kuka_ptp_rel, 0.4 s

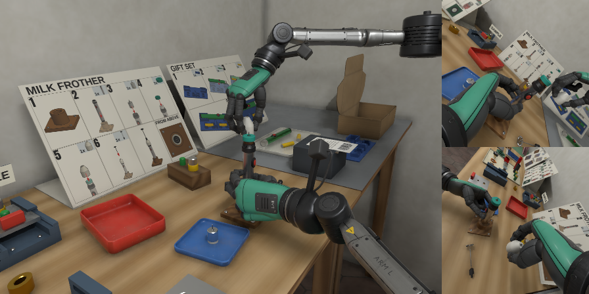R joints 90 35 -82 74 103 -60 -35, 599 -76 156, 0 -1 -100, 36 93 -1, 24, tips 14 27 124, 24 65 125, 6 67 125, -10 43 56, -22 42 51. L joints 4 21 -33 112 -44 -29 144, 527 36 89, 63 -76 -17, -77 -64 0, 16, tips 15 -31 124, 25 -62 125, 7 -62 125, -10 -42 56, -22 -41 51. Torso joints 238. Base. Camera 196 570 383, 56 -75 -34, -81 -59 -2

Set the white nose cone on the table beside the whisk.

R: PTP_REL {A1 -3.30, A2 0.87, A3 -3.07, A4 1.08, A5 -5.12, A6 7.65, A7 7.63}
R: GRIP(9.4)
L: PTP_REL {A1 -0.02, A2 0.00, A3 0.03, A4 -0.03, A5 -0.03, A6 0.05, A7 0.04}
L: GRIP(1.2)
